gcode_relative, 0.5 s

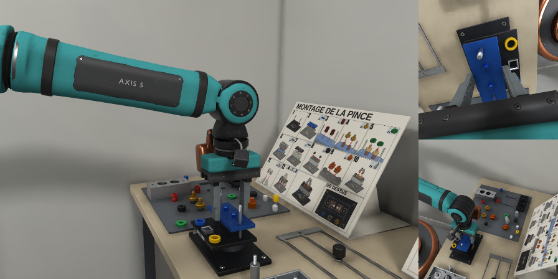R 602 -119 84, -1 0 -100, -99 17 1, 51. Camera 221 -653 364, 52 83 -19, 85 -53 -1

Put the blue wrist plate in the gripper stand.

G91 G1 X-0.2 Y-0.2 Z-12.9 A0.0 B0.0 C0.0 S41.3
